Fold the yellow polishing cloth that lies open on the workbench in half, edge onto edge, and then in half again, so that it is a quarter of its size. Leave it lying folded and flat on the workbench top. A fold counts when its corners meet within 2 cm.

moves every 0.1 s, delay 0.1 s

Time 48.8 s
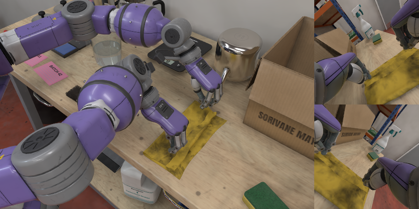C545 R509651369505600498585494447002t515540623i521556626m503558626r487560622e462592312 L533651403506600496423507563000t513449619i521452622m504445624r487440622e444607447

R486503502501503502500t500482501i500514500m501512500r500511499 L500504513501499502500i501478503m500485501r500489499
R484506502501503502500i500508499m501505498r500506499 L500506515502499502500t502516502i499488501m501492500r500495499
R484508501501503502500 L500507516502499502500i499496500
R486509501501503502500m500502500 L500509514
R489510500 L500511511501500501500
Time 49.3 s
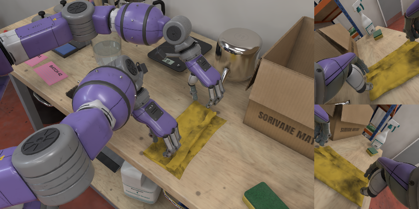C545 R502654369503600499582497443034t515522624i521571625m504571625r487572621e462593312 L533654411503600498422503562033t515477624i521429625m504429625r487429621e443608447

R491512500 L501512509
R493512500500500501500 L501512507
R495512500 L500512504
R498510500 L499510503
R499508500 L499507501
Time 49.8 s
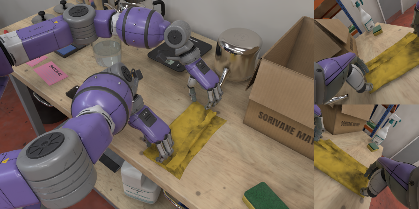C545 R499660369501600500582499442034t515522624i521572625m504571625r487572621e463596312 L533660414502600499422502562034t515478624i521429625m504429625r487428621e443612448

L500504500500500501500
R500502500
L500501500500500500500
hold
hold
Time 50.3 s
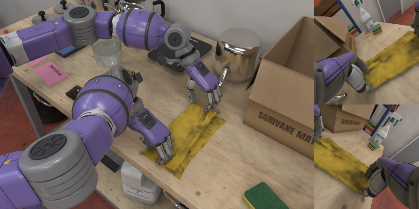C545 R498661370501600500582499442034t515522624i521572625m504571625r487572621e463596312 L533661414502600499422502562034t515478624i521429625m504429625r487428621e443612448

R500501501
R500502501 L500501499
R501503501 L499503499
R501504500 L498505499
R501505500 L498505500
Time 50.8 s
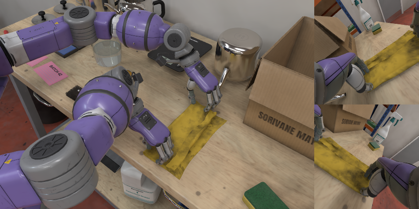C545 R499662370501600499582499442034t515522624i521572625m504571625r487572621e463597313 L533662414502600499422502562034t515478624i521429625m504429625r487428621e443613449

R501505500 L499505500
R501503501 L499504500
R500502501 L500503500
hold
hold
hold
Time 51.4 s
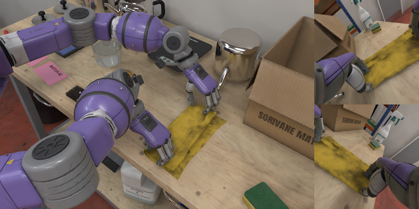C545 R499664370501600500582499442034t515522624i521572625m504571625r487572621e463598313 L532664414502600499422502562034t515478624i521429625m504429625r487428621e443613449

Rt500505500i500495500m500495500r500495500 Lt500494500i500505500m500505500r500505500
hold
Rt500505500i500495500m500495500r500495500 Li500505500m500505500r500505500
Rt500505500i500495500m500495500r500495500 Lt500496500i500505500m500505500r500505500
Rt500505500i500495500m500495500 Lt500496500i500505500m500505500r500505500
Rt500505500i500495500m500495500r500495500 Lt500496500i500505500m500505500r500505500
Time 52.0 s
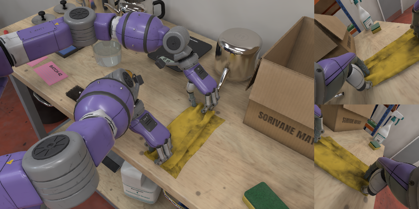C545 R499664370501600500582499442021t515529625i521564625m504564626r487565621e463598313 L532664414502600499422502562020t515471624i521436626m504436625r487436621e443613449

Rt500505500i500495500m500495500r500495500 Lt500496500i500506500m500505500r500505500
Rt500505500i500495500m500495500r500495500 L500501500t500496500i500506500m500505500r500505500
Rt500505500i500494500m500495500r500495500 Lt499496500i500506500m500505500r500505500
Rt500505500i500494500m500494500r500495500 Lt499495500i500506500m500505500r500505500
Rt500506500i500494500m500494500r500495500 Lt500495500i500507500m500505500r500505500
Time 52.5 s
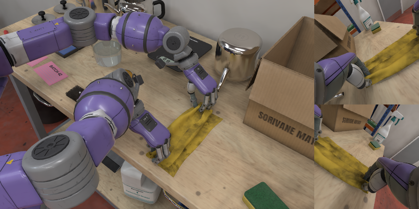C545 R499663370501600500582499442006t515535625i521556626m504557626r487556621e463598313 L532664413502600499422502562005t515465625i521445626m504444625r487445622e443613449

Rt500507499i500493499m500494499r500495500 Lt500495500i500507499m500505500r500505500
Rt500504499i500493498m500493499r500495500 Lt500494500i500508498m500505500r500505500
Rt500509498i500496499m500496499r500494500 Lt500497499m500506500r500505500
Rt500514496i499495498m500496498 Lt500495498i499504498m500504499
Rt501518494i499492497m500495497 Lt501488497i499506498m500502498
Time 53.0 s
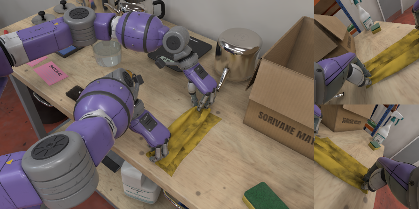C545 R499663370501600500582499442002t516535626i521551626m504554627r487548622e463598313 L532663413502600499422502562001t514466626i521450625m504450626r487452622e443613449

Rt500518494 Lt502483496i499507498m500502498
Lt502481495i499508497m500503498
Rt500515495
hold
Rt500517494i499490496 Lt502481494i499510496
Rt501523491i498487495m501494497 Lt503475491i498513495m501506497
Rt501524491 Lt503474490i498514494m501507497
hold
Ri499486494
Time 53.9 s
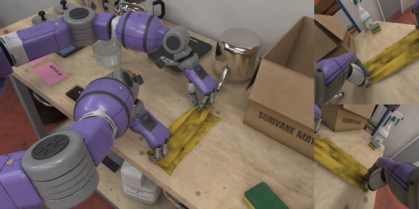C545 R499663370501600500582499442000t516539625i521553626m504552626r487547622e463598313 L532664413502600499422502562000t514463626i521449626m504449626r487453622e443613449

Ri499485494m500493497
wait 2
R501500499t501523491 L500500500
R501497499 L500497500
R501493499 L501493500e500492499
R500489500 L501488499
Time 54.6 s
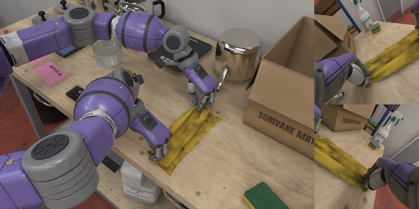C545 R499662370501600499582499442000t516540625i523553626m503552626r487547622e463597313 L532663413501600499422502562000t514463626i521449626m504449626r487453622e443612449

R499484500 L501483499
R499480499 L500481499
R500477499 L501477499
R501476498 L502475499
R501476499500500499500 L502474499499500499500
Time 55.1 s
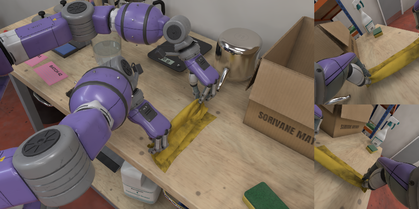C545 R499652370501600500582499442000t516540625i523553626m503552626r487547622e462592312 L533652413502600499422502562000t514463626i521449626m504449626r487453622e443607448

R500475500 L501474498
R500474500499500499500 L502474498
R501474499 L502475498500500499500
R501476498499500499500 L503477498499500499500
R501479499 L502479499499500499500
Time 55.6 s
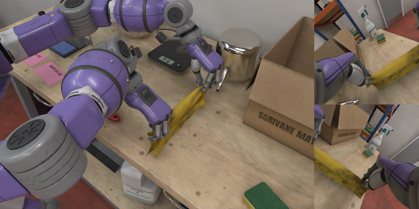C545 R500639369503600499582497442000t516540625i523553626m503552626r487547622e459586311 L534639412503600497422504562000t514463626i521449626m504449626r487453622e444602446

R501483499499500499500 L502483499
R501486499 L502486499500500499500e500491496
R500490499 L501490499
R500495500 L501494500
R500498501
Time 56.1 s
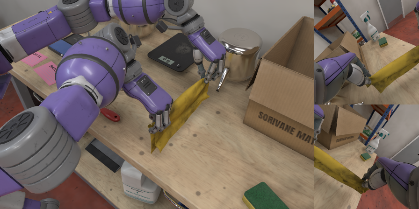C545 R500632369504600498581495442000t516540625i523553626m503552626r487547622e458583312 L534632411505600497422505562000t514463626i521449626m504449626r487453622e444599444

L501499501
hold
hold
R500500499
hold
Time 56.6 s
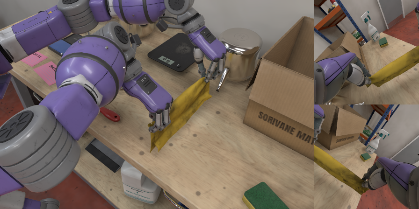C545 R500632369504600498582495442000t516540625i523553626m503552626r487547622e458582312 L535632411505600497422505562000t514463626i521449626m504449626r487453622e444599443

hold
L500500500
hold
hold
hold
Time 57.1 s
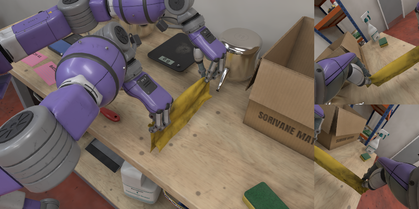C545 R500632369504600498581495442000t516540625i523553626m503552626r487547622e458582312 L535632411505600497422505562000t514463626i521449626m504449626r487453622e444599443

hold
hold
hold
R499502500 L500502500
R499503501 L500504501
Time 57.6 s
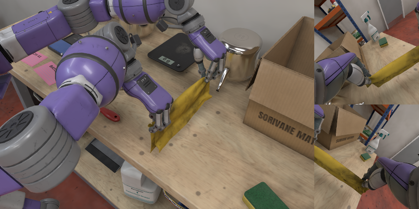C545 R500632369504600498581495442000t516540625i523553626m503552626r487547622e458582312 L535632411505600497422505562000t514463626i521449626m504449626r487453622e444599443

R499506501 L499507502
R498509502 L499509502
R497514502 L498513503
R496516503 L496516503
R495518505 L494518505
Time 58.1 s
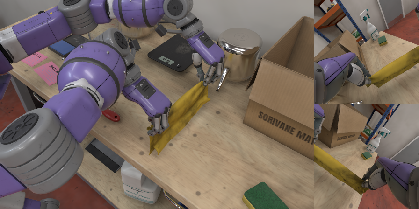C545 R499638370504600498581495442000t516540625i523553626m503552626r487547622e459585312 L534638412504600497422505562000t514463626i521449626m504449626r487453622e443602446

R492518508 L493518507
R489517509 L491517509
R488516510 L489516510
R487515511 L487514510e487503516
R485515512 L486515511
